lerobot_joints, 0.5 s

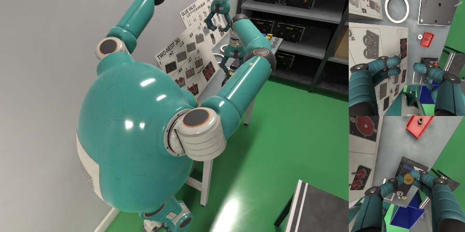R joints 108 12 -78 50 98 -89 102, 524 96 985, 0 2 -100, 74 -67 -1, 14, tips 0 -15 144, 12 14 145, -12 18 146. L joints 119 54 -102 56 -61 92 -45, 587 264 1111, -1 -1 -100, 37 -93 0, 23, tips 0 21 129, 12 -19 130, -12 -19 130. Torso joints 475. Base. Camera -222 -502 1619, 40 59 -70, 80 -60 -4
{"right_j1.pos": 107.8, "right_j2.pos": 12.2, "right_j3.pos": -77.8, "right_j4.pos": 49.8, "right_j5.pos": 98.1, "right_j6.pos": -88.6, "right_j7.pos": 101.5, "right_grip.pos": 11, "right_thumb_x.pos": 0.0, "right_thumb_y.pos": -14.7, "right_thumb_z.pos": 144.1, "right_index_x.pos": 11.5, "right_index_y.pos": 14.5, "right_index_z.pos": 145.3, "right_middle_x.pos": -11.5, "right_middle_y.pos": 18.2, "right_middle_z.pos": 146.3, "left_j1.pos": 118.9, "left_j2.pos": 53.9, "left_j3.pos": -102.0, "left_j4.pos": 56.1, "left_j5.pos": -60.8, "left_j6.pos": 92.3, "left_j7.pos": -45.0, "left_grip.pos": 18, "left_thumb_x.pos": 0.0, "left_thumb_y.pos": 20.7, "left_thumb_z.pos": 129.2, "left_index_x.pos": 11.5, "left_index_y.pos": -19.0, "left_index_z.pos": 130.2, "left_middle_x.pos": -11.5, "left_middle_y.pos": -19.2, "left_middle_z.pos": 130.3, "t1.pos": 475.0, "forward.pos": 0.0, "left.pos": 0.0, "turn_left.pos": 0.0}

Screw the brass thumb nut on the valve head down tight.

{"right_j1.pos": 107.7, "right_j2.pos": 12.4, "right_j3.pos": -77.6, "right_j4.pos": 49.8, "right_j5.pos": 98.3, "right_j6.pos": -89.0, "right_j7.pos": 108.9, "right_grip.pos": 0, "right_thumb_x.pos": 0.0, "right_thumb_y.pos": 16.2, "right_thumb_z.pos": 125.2, "right_index_x.pos": 11.5, "right_index_y.pos": -7.9, "right_index_z.pos": 134.9, "right_middle_x.pos": -11.5, "right_middle_y.pos": -9.8, "right_middle_z.pos": 133.2, "left_j1.pos": 119.0, "left_j2.pos": 53.9, "left_j3.pos": -102.0, "left_j4.pos": 56.3, "left_j5.pos": -60.8, "left_j6.pos": 92.3, "left_j7.pos": -44.8, "left_grip.pos": 18, "left_thumb_x.pos": 0.0, "left_thumb_y.pos": 20.8, "left_thumb_z.pos": 129.2, "left_index_x.pos": 11.5, "left_index_y.pos": -18.9, "left_index_z.pos": 130.3, "left_middle_x.pos": -11.5, "left_middle_y.pos": -19.1, "left_middle_z.pos": 130.4, "t1.pos": 475.1, "forward.pos": -0.2, "left.pos": -0.1, "turn_left.pos": 0.0}
